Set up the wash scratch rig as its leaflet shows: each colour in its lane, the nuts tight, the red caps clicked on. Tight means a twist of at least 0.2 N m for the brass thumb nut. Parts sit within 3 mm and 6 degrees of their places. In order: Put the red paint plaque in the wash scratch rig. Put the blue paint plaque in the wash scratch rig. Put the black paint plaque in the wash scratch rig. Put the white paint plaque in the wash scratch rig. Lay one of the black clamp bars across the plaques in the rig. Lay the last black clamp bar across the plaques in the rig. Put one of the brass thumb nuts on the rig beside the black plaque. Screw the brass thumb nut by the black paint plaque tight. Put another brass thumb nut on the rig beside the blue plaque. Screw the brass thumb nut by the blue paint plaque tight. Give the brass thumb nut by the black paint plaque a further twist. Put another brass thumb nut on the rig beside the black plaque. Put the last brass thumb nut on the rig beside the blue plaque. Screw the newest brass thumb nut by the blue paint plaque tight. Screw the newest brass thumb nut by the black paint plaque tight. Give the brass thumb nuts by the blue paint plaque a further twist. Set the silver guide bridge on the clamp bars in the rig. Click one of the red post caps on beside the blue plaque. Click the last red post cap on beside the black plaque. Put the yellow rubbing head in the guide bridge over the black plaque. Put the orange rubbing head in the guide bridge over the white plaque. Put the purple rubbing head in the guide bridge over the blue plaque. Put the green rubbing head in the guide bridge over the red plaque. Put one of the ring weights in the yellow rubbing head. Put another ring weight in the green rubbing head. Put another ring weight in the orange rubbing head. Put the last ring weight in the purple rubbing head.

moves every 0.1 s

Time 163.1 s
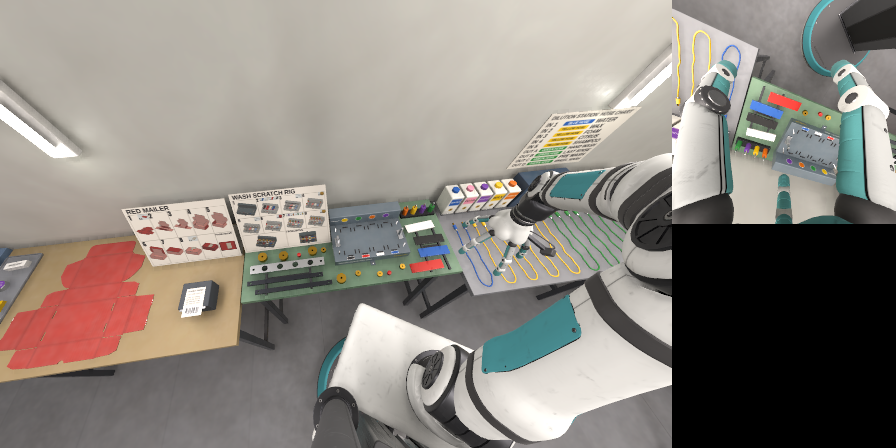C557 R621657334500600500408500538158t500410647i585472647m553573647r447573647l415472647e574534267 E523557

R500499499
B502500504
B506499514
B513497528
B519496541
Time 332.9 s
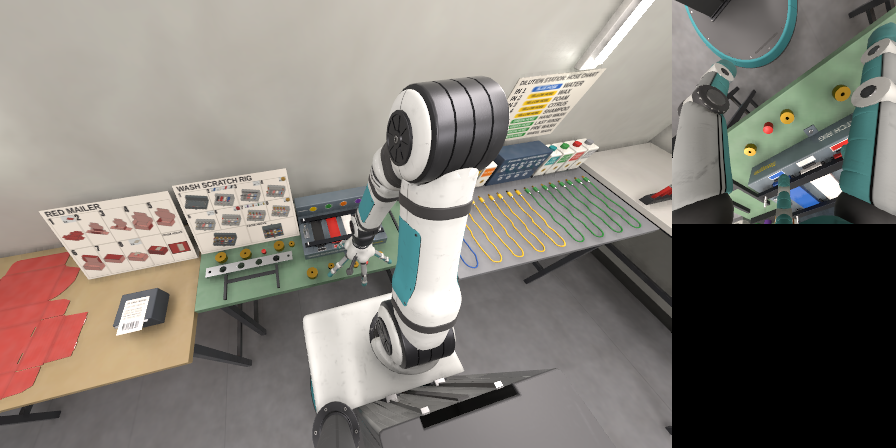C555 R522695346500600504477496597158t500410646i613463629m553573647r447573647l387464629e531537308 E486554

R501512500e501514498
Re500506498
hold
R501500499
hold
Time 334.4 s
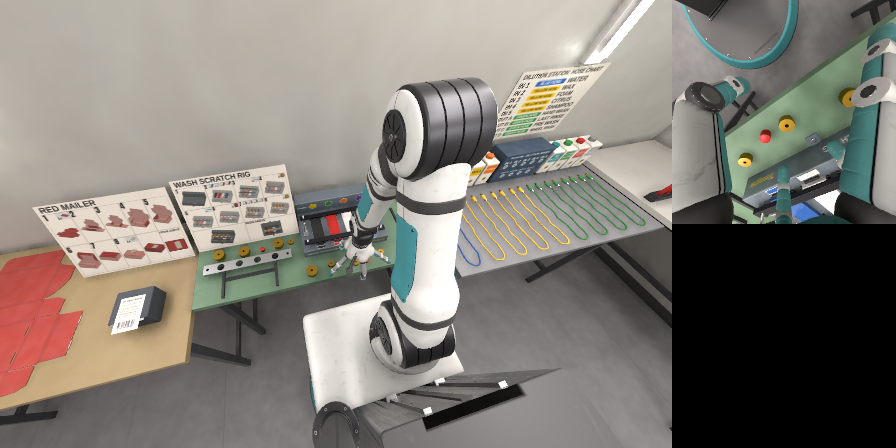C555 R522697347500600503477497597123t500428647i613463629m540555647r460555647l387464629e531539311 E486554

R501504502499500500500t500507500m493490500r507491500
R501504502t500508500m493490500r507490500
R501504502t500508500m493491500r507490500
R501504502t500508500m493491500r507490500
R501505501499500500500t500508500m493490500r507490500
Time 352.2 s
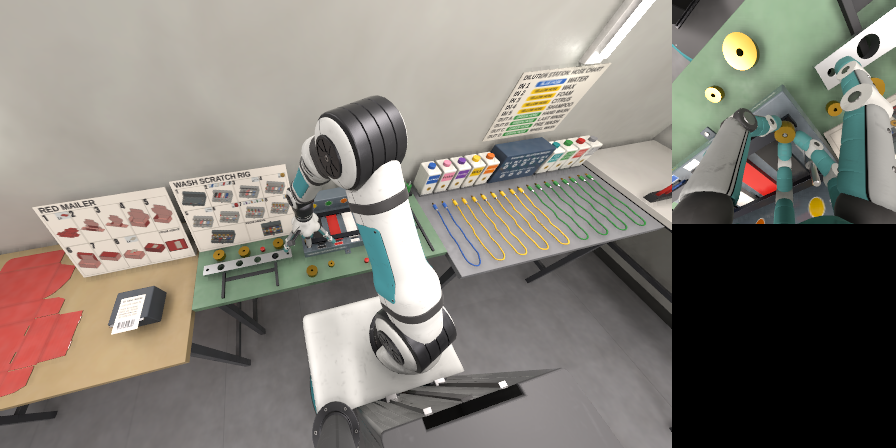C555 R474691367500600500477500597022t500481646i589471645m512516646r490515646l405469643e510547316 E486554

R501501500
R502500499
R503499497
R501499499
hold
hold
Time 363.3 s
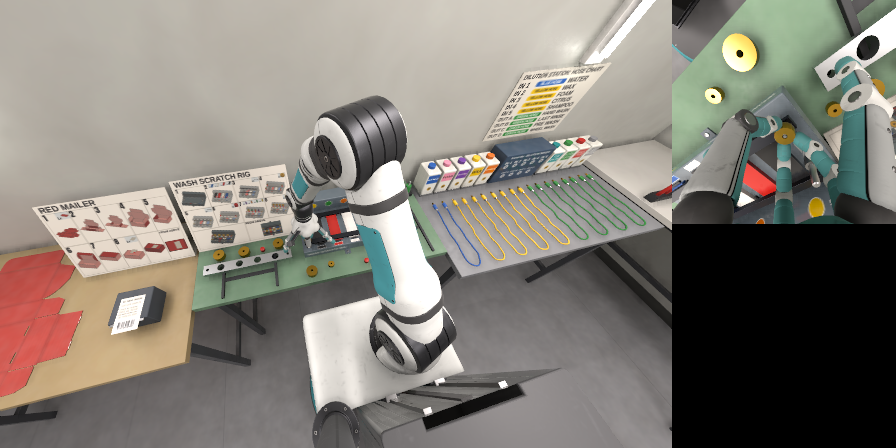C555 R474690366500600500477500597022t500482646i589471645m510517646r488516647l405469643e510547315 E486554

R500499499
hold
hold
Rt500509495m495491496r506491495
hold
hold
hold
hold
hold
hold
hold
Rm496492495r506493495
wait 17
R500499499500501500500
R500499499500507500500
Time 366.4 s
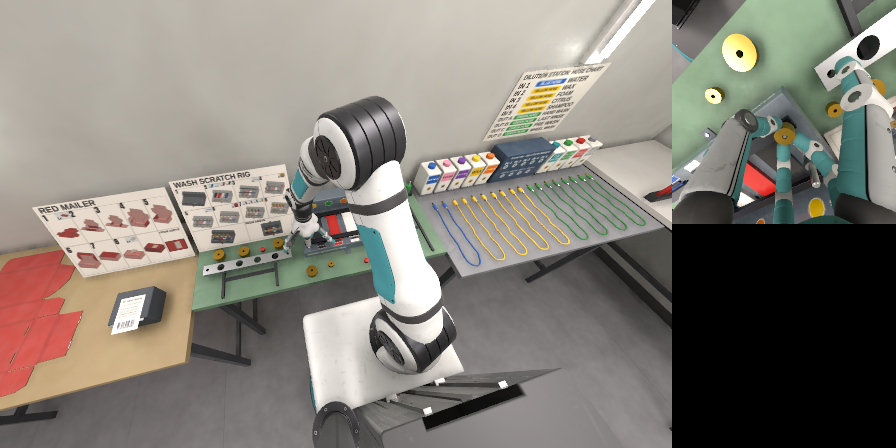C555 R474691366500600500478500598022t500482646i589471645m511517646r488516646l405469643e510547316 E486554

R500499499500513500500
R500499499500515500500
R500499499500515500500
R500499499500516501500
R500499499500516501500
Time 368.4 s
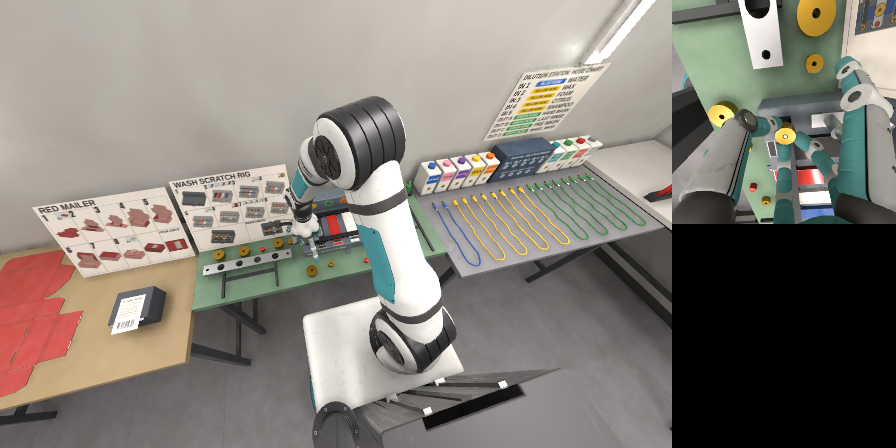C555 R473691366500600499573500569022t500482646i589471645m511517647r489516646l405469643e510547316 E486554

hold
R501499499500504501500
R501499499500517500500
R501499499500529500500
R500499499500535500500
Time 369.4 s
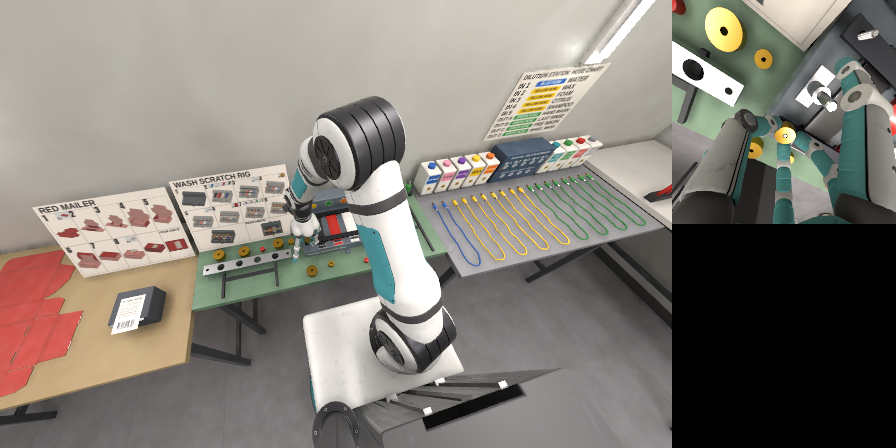C555 R473691366500600499599500484022t500482646i589471645m511517647r489515647l405469643e510547316 E486554

R501499499500532500500
R501499499500519500500
R501499499500507501500
hold
hold
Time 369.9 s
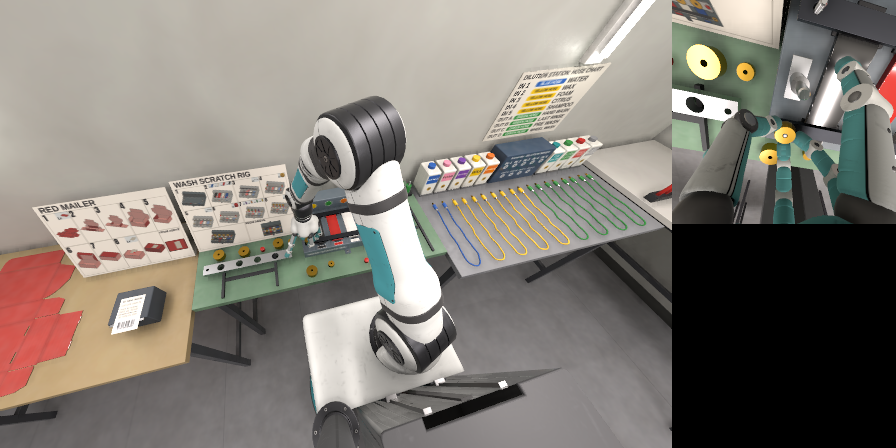C555 R473691366499600499589500454022t500482646i589471645m511516647r489515647l405469643e510547316 E486554

R501499499500500500500t500506497m495495497r503495497l497499498
Rt500502499m499498499r501499499l499500499
Rt500499500m500501500r500501500l499500500
Rm500501500
Rt500499500m500501500r499501500l498499499
Rm500501500
Rt500497500i504499498m502503500r497503500l497499498
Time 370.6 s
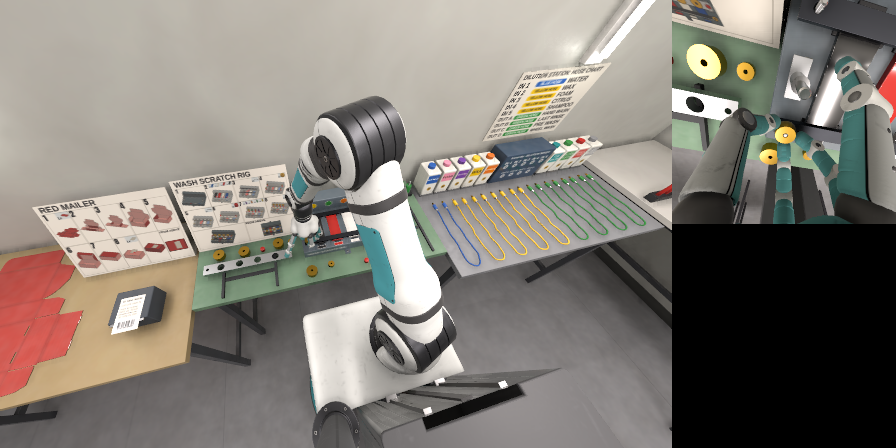C555 R473691366499600499589500454026t500480647i589471645m513518647r488516647l405469643e510547316 E486554

Rt500496500m503504500r497504500l497499498
Ri506498497m502502500l495498497
Ri511496493r499502500l494498496
Ri513496492l490497492
Ri513496491l493498495
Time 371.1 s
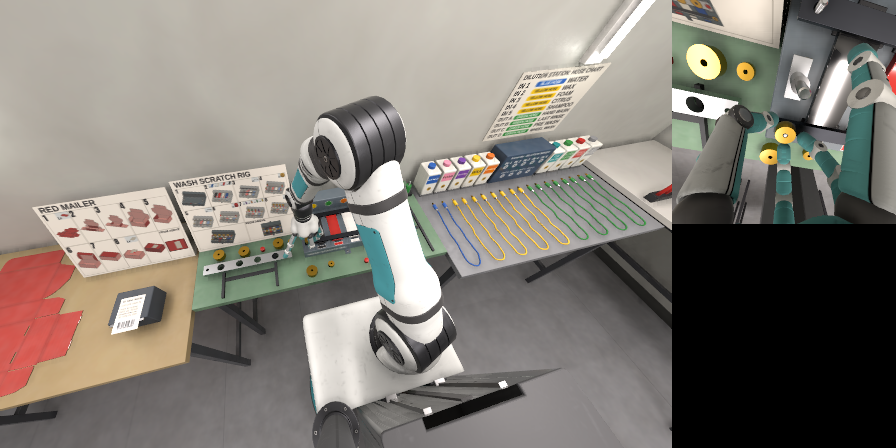C555 R473691366499600499589500454034t500476647i602467637m515521647r485520647l398467638e510547316 E486554

Ri510497493l490497492
Ri508497493l491497492
Rl493498494
Ri503499497
Rm500499499l496499496
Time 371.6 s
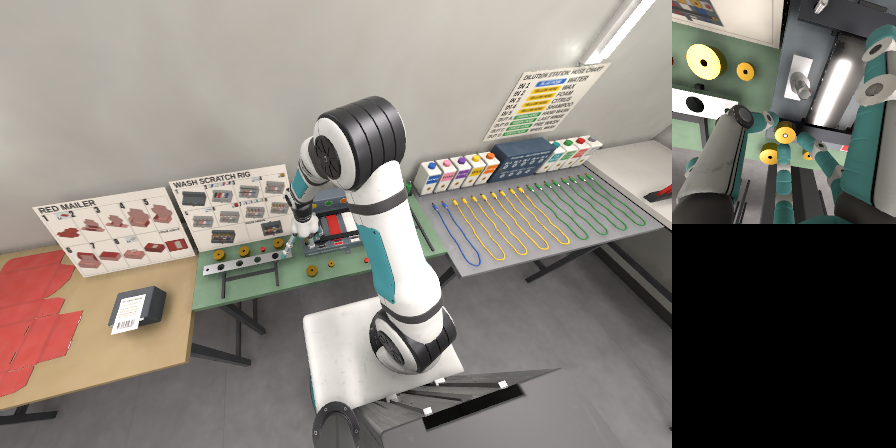C555 R473691366499600499589500454033t500476647i612464629m515520646r485520647l389464631e510547316 E486554

Rl497499497
hold
Rl496499496
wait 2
R501499500500497500500
R501499500500486500500
R502499500500475500500
R502499499500470501500
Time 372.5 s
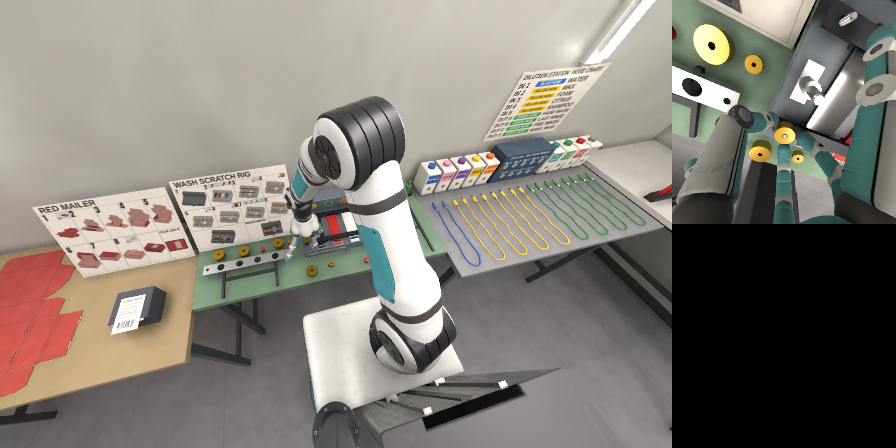C555 R473691366500600499598500479033t500476647i612464629m515520646r485520647l389464631e510547316 E486554

R501499499500469501500
R501499499500469500500
R501499499500470500500
R501499500501470500500
R501499500501469501500
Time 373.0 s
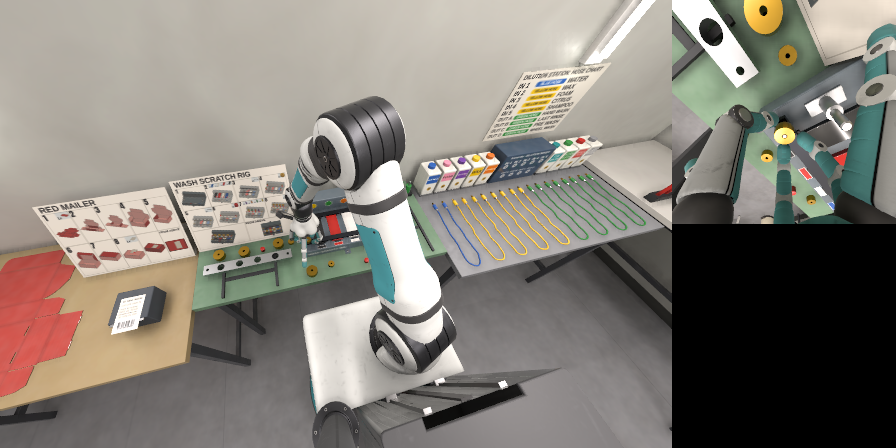C555 R473691366500600500593500536033t500476647i612464629m515520646r485520647l389464631e510547316 E486554

R501499499500469500500
R502499499500470500500
R501499500500470500500
R501499500500470500500
R501499499500469500500
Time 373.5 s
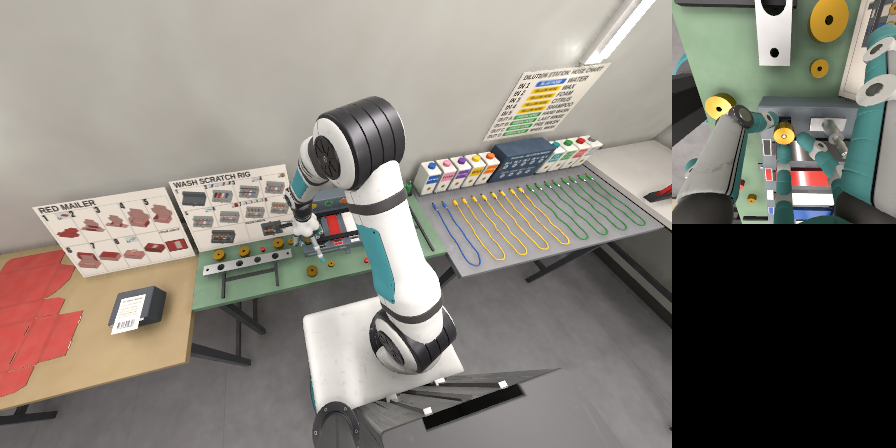C555 R473691367500600499558500581033t500476647i612464629m515520646r485520647l389464631e510547316 E486554

R501499499500469501500
R501499499500470501500
R502499500500470500500
R501499500500469500500m501501501
R501499499500469500500
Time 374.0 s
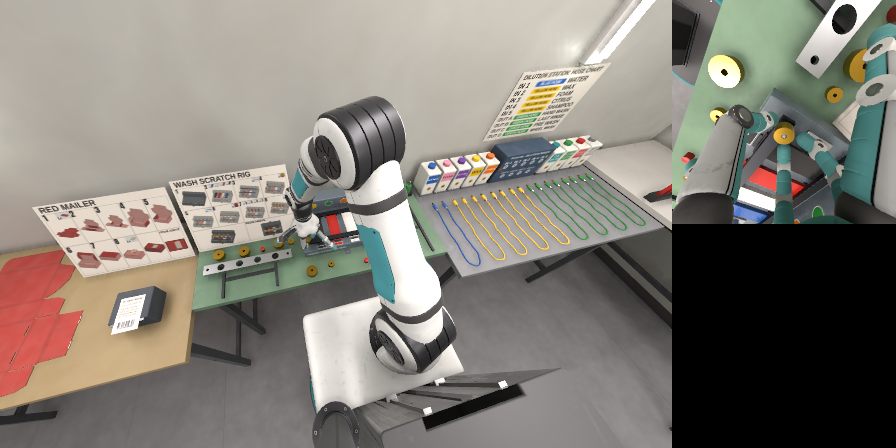C555 R473690366500600499504501600033t500476647i612464629m515520646r485520647l389464631e510547316 E486554

R501499499500470500500
R501499499500470500500
R501499500500469500500
R502499499500469500500
R501499499500470500500
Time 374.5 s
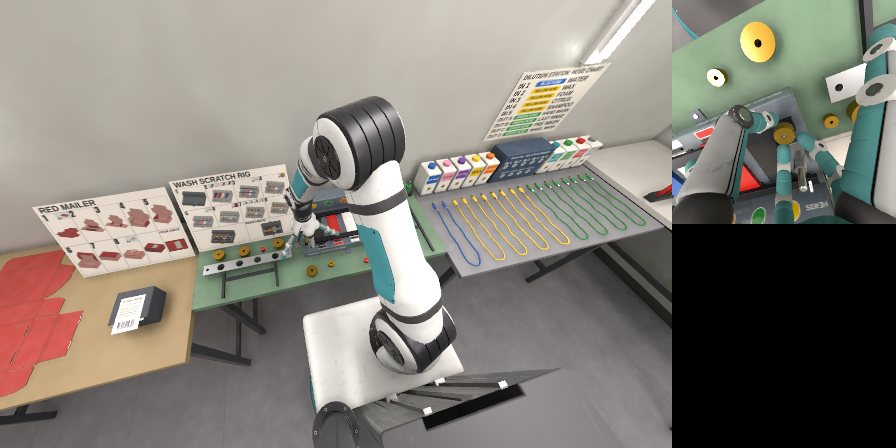C555 R474691366501600499448501585034t500476647i612464629m515520647r485520647l389464631e510547316 E486554

R501499499500470501500
R501499500500469501500
R502499500501469500500
R501499500501473500500
R500500499500484500500
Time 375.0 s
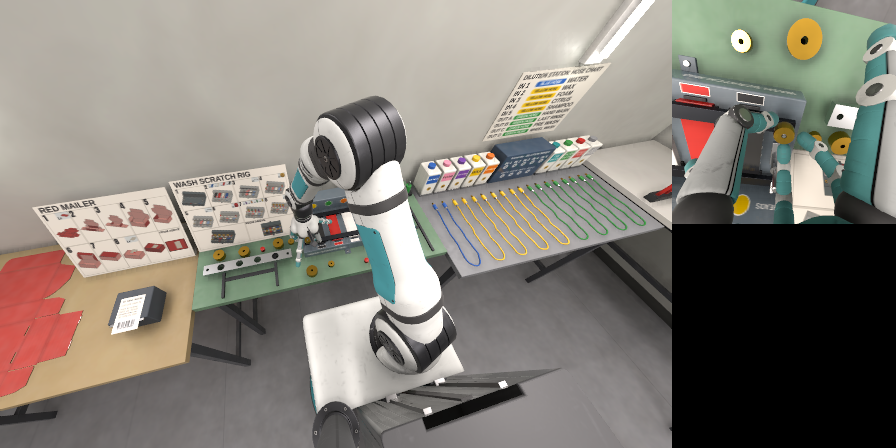C555 R473691367500600500412500547034t500476647i612464629m515520647r486520647l389464631e510547316 E486554

hold
hold
hold
R502498499500500500500
hold
R501499500
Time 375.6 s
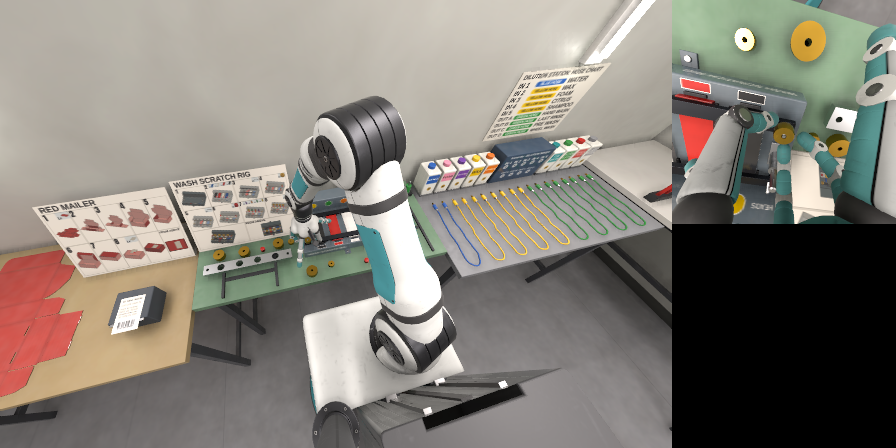C555 R474690366500600500411500545034t500476647i612464629m515520647r485520647l389464631e510547316 E486554

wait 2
Rm499499500l498499498
Rt500504500m497496500r502497500
Rt500505500m496495500r503496500
Rt500505500r503496500
Rt500505500m496495500r503496500
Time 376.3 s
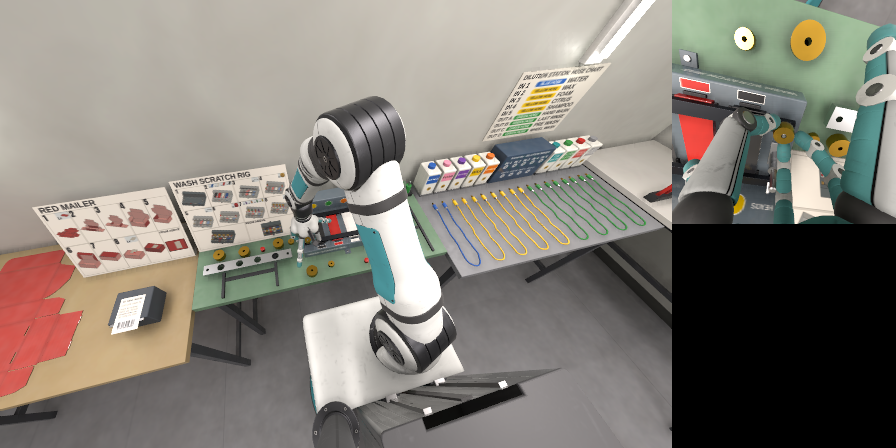C555 R474691367500600500411500546025t500480647i612464629m512517647r487517647l388464630e510547316 E486554

Rt500500499m496495500
Rt500503498m498497498r502498498
Rt500507497i497501503m496495496r504495497l501500501
Rt500510496i494502505m495494495r505494496l505501504
Rt500508497m496495496r504495497l508502506
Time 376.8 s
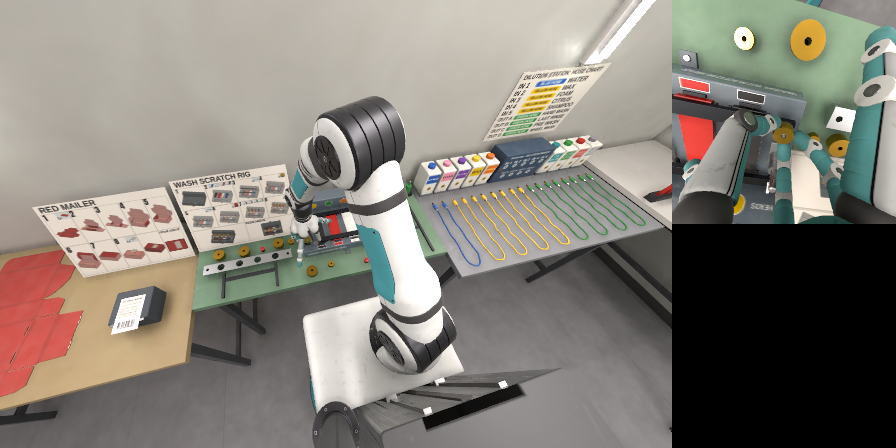C555 R474691367500600500411500546023t500481647i610464631m511515647r488516647l390464631e510547316 E486554

Ri494502505l507502506
R501499499i494502505l506502505
Ri494502504l506502504
Rt500507496i494502504
Ri494502504m496494497l503501502
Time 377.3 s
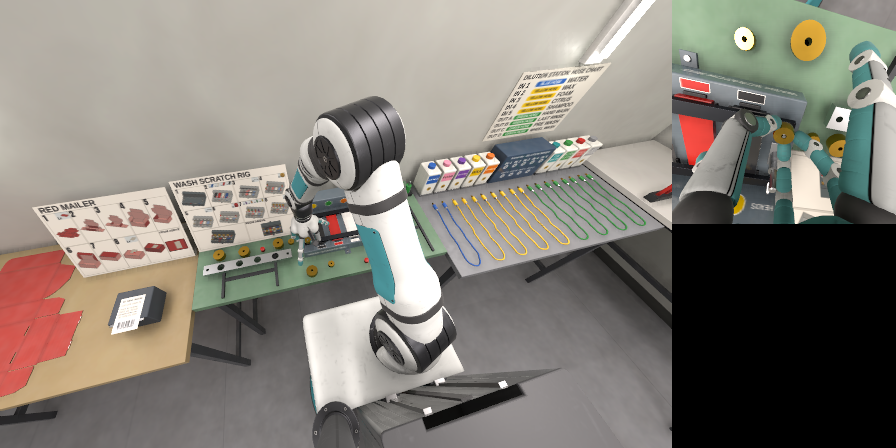C555 R474691366500600500411500546023t500481647i601467638m511515647r488516647l400467640e510547316 E486554

Ri493502504r504494497l505502503
Ri493502504m495494496l506502504
Rt500508496i493502504r504494496l505502503
Ri494502503l504501502
Rm495493496l502501501
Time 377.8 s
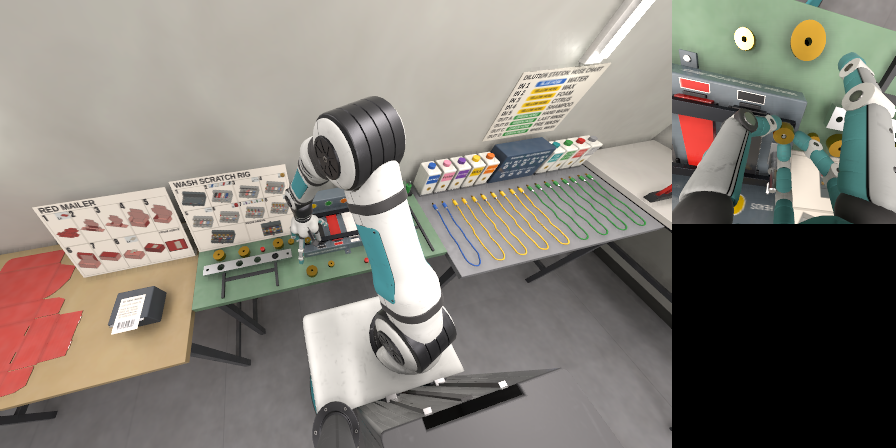C555 R474691366500600500411500546022t500481646i592470644m511515647r488516646l406469643e510547316 E486554

Rr505494496l502501501
Rl502501501
Rt500509496
Rr505493496
Rt500509495l502500500
hold
Rl502501500
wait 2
R501499499500504500500
R501499499500518500500
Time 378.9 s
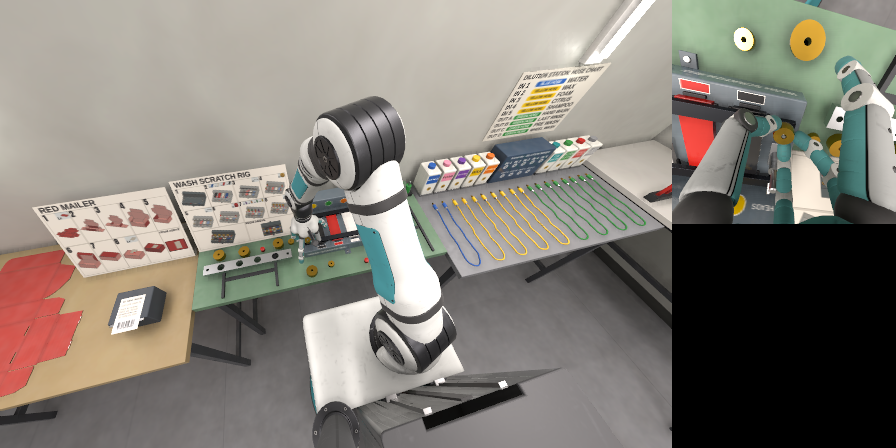C555 R474691366500600500411500546022t500481646i589471645m511515647r488516646l412471645e510547316 E486554

R501498499500532500500
R501498499500539500500
R501499499500540500500
R501499499500540500500
R501498499500539500500
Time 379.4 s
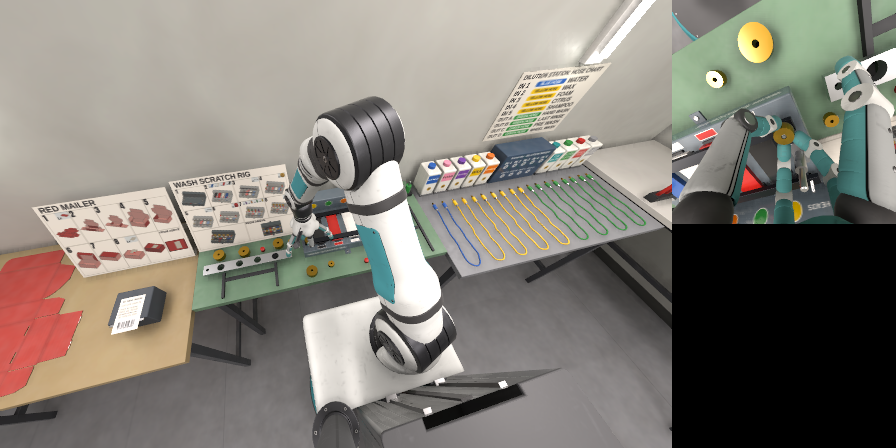C555 R473691366501600500462501593022t500482646i589471645m511515647r489516646l412472645e510547316 E486554

R501499499500539500500
R502499499500540500500
R502498499500540501500
R501499499500539501500m494492495
R501499499500539500500
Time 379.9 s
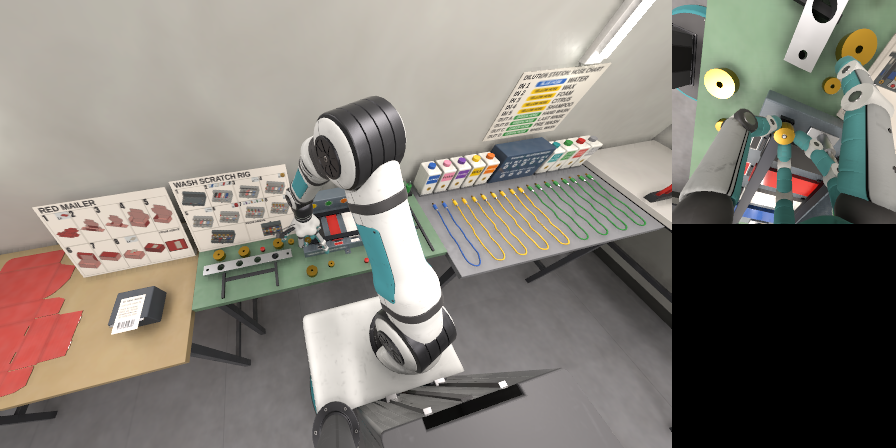C555 R474691366500600499535501594022t500482646i589471645m512515647r489516646l412472645e510547316 E486554

R501498499500540500500
R501499499500540500500
R501499499500539500500
R501498499500539500500
R501498500500540500500
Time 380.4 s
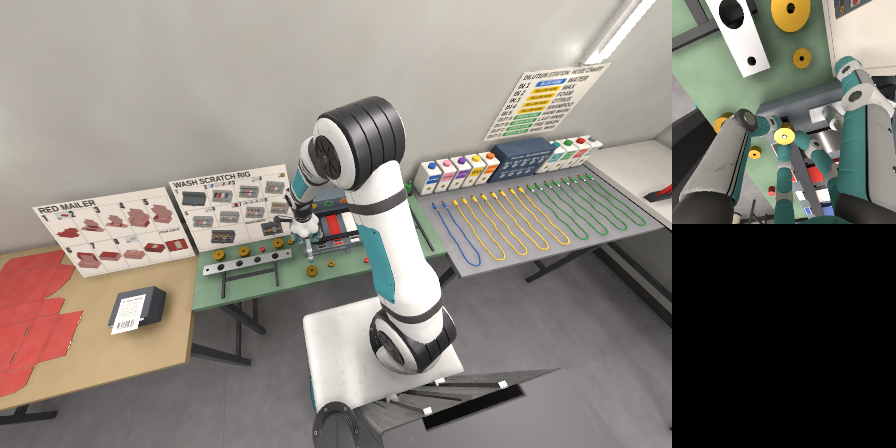C555 R473691366500600499589500545022t500482646i589471645m512515647r489516646l412472645e510547316 E486554

R501499500500540500500m492493495r504492496
R501499499500539500500
R502498499500539500500
R502499499500540500500
R501499499500536500500
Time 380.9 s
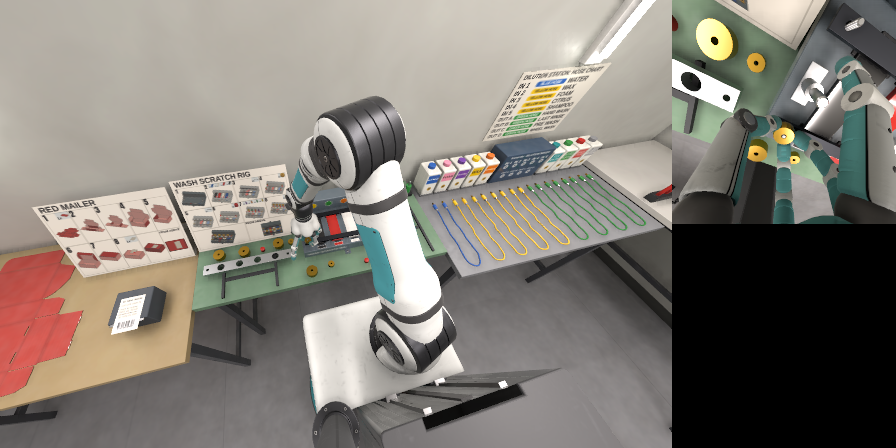C555 R474691367500600500596500472022t500481646i589471645m511515647r488516646l412472645e510547316 E486554

R501498499500521500500
R501498499500507500500
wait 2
R501499499500500500500t500507497m496495497r504495497
Rt500502499m499498499r501499499
Rt500499500m500501500r500501500
Rm500501500r499501500
Rt500499500m500501500
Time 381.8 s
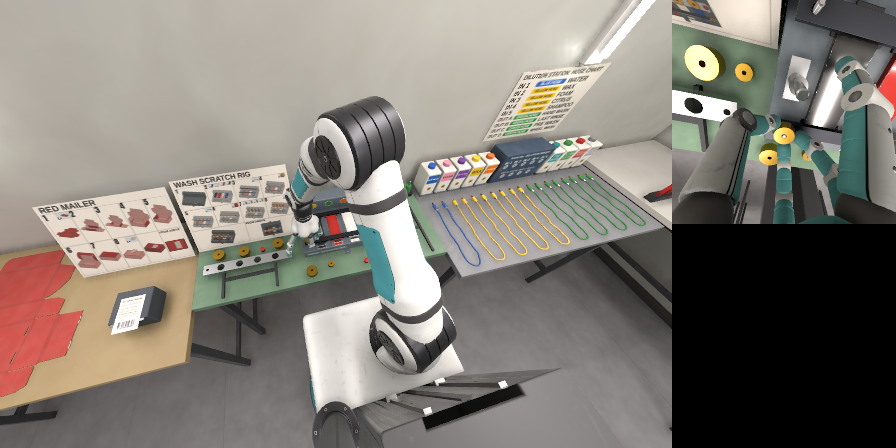C555 R473691367500600499589500454025t500480646i589471645m512516647r488517646l412472645e510547316 E486554

Rm500501500r499501500
Rt500496500i504499498m502504500r498503500l496498498
hold
Ri507498496l492497496
Ri511496493l489497494
Ri512496492l484495490
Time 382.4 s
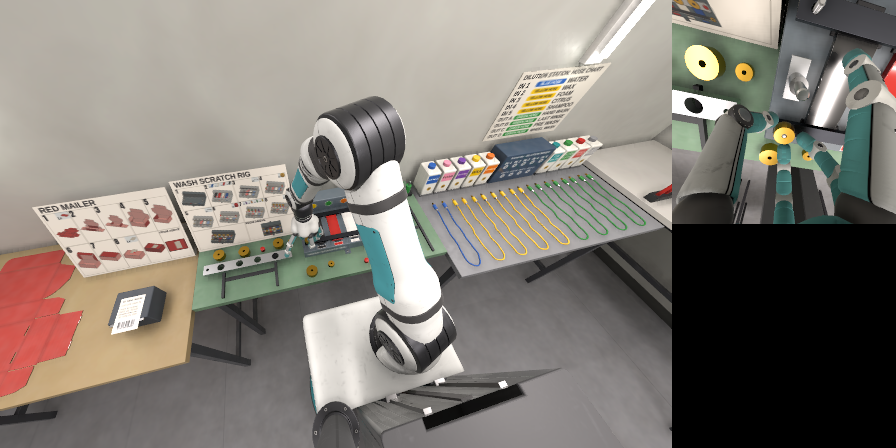C555 R473691367500600499589500454033t500476646i598468640m514520647r486520646l402468640e510547316 E486554

Ri511496493l486496491
Ri508497494l489496492
Ri506498495l494498495
Ri506498495l497499497
hold
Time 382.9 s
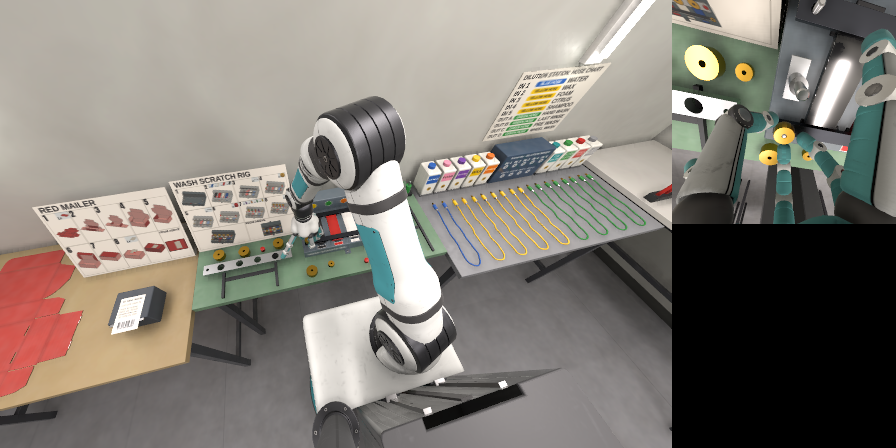C555 R473691367500600499589500454033t500476646i610464631m514520647r486520646l389464631e510547316 E486554

Rl498499498
Ri501500499l497499497
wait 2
R501499500500497500500
R501499500500486500500i501500500
R501499499500475500500
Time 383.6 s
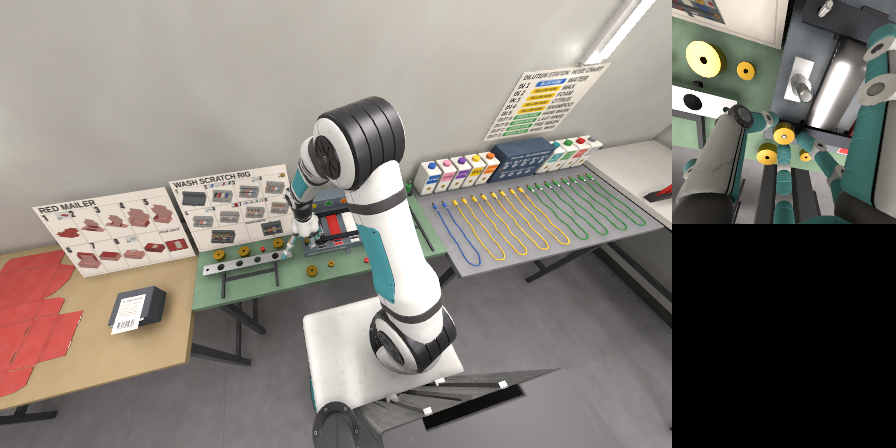C555 R473691367500600499593500462033t500476646i613463629m514520647r486520646l389464631e510547316 E486554

R501499499500470501500
R502499499500469501500
R502499499500469500500
R501499499500470500500
R501499500500470500500
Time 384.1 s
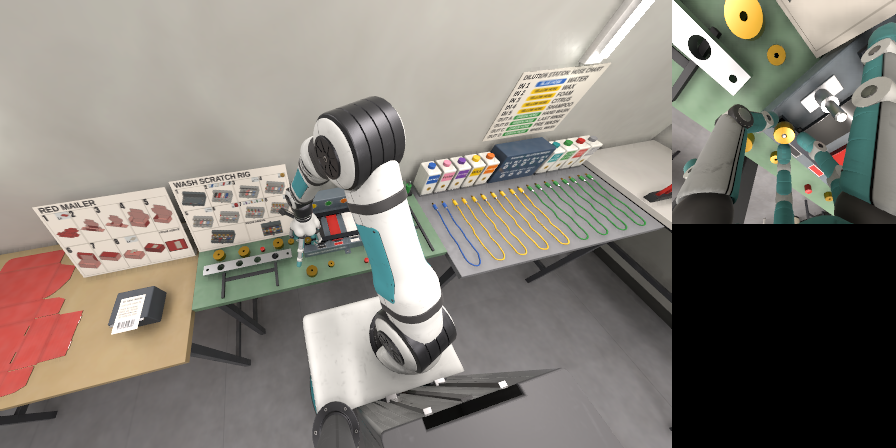C555 R474691366500600499599500514033t500476646i613464629m514520647r486520646l389464631e510547316 E486554

R501499500501469501500
R501499499500469501500
R501499499500470500500
R501499500500470500500
R501499499500469500500
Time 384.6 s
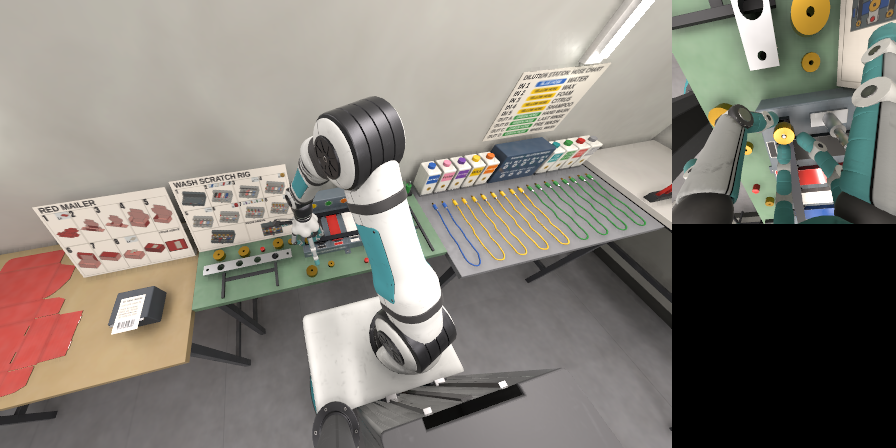C555 R473691367500600499572501570033t500476646i613464629m514520647r486520646l389464631e510547316 E486554

R502499499500469500500
R501499499500470500500
R501499499500470501500
R501499500500469501500
R501499500500469500500m502500500
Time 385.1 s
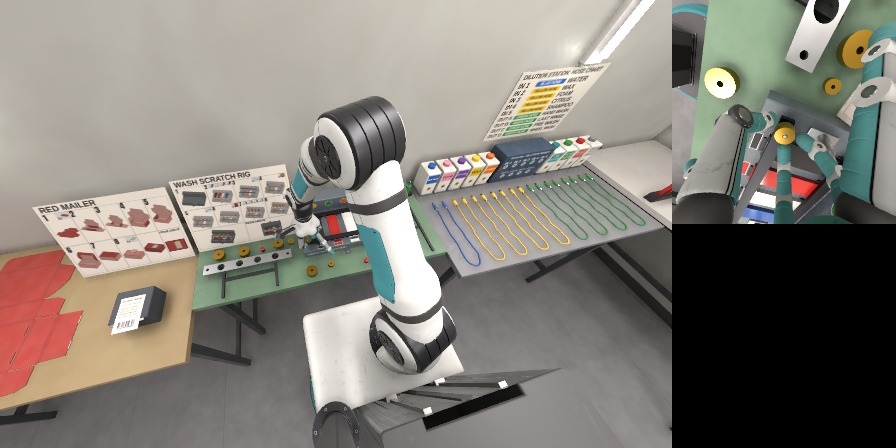C555 R474691367500600499521501598033t500476646i613464629m514520647r486520646l389464631e510547316 E486554

R501499499500470500500
R501499499500470500500
R501499500501469500500
R501499500501469500500
R501499499500470500500
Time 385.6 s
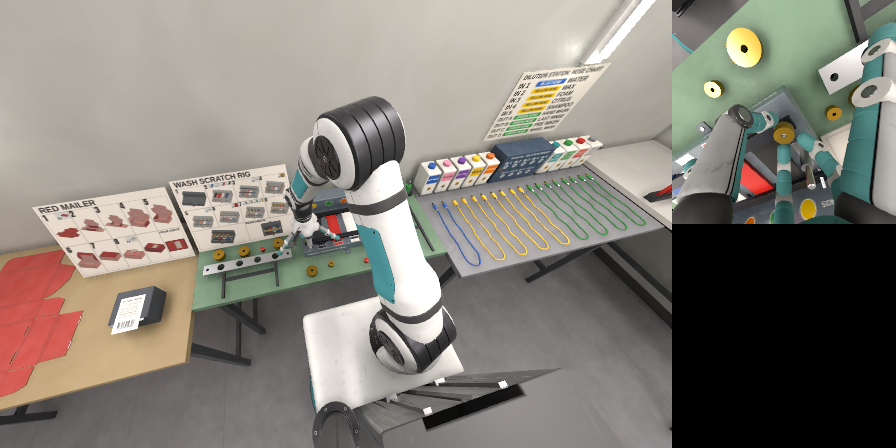C555 R474691367500600500464500593033t500476646i613464629m515520647r486520646l389464631e510547316 E486554

R501499499500470500500
R501499499500470501500
R501499499500469501500
R501499499500469500500
R501499500500472500500
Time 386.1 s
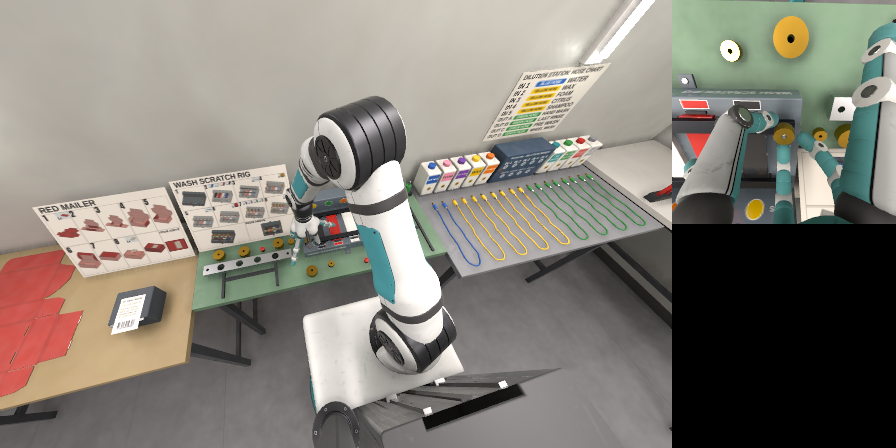C555 R474691366500600500422500563033t500476646i613464629m515520647r486519646l389464631e510547316 E486554

R501499500500484500500
R501499500500495500500
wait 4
R502499499
hold
hold
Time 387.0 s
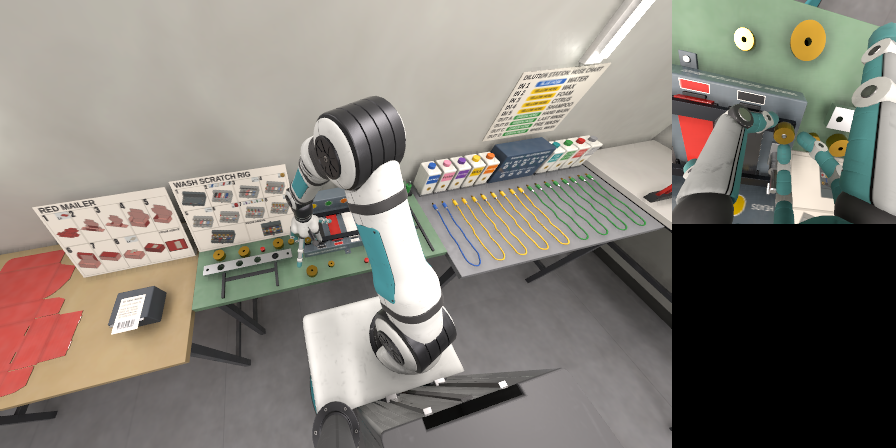C555 R474691367500600500411500546033t500476646i613464629m515520647r486520646l389464631e510547316 E486554

Rm499500500l499500499
Rt500504500m497497500r502497500
Rt500505500m497496500
Rm497495500r503496500l498499498
Rt500505500m497495500r503496500
Rt500505500m497495500r503496500
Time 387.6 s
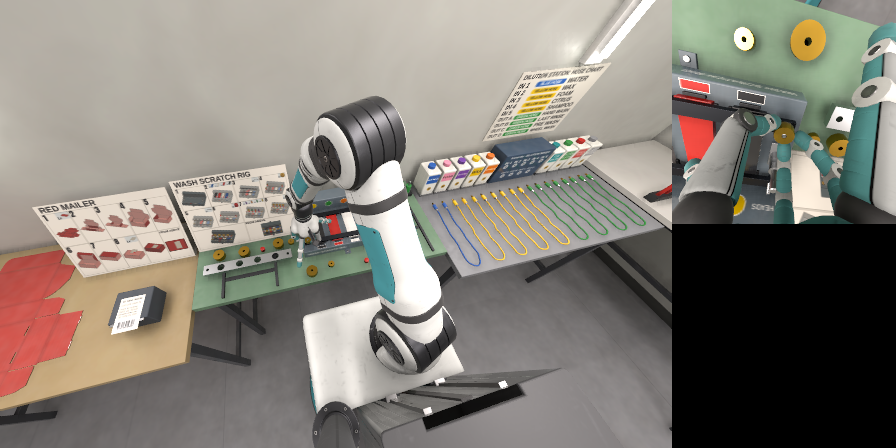C555 R474691367500600500411500546024t500480647i613464629m512516648r488517647l389464631e510547316 E486554

Rt500502499m498498498r501498499
R501500499t500505496i498501502m496495496r503496497l501500501
R501500499t500509494i494502505m494493494r505493495l504502504
Rl507503506
Ri494502505l508503506
Ri494502505m495493496l507502505
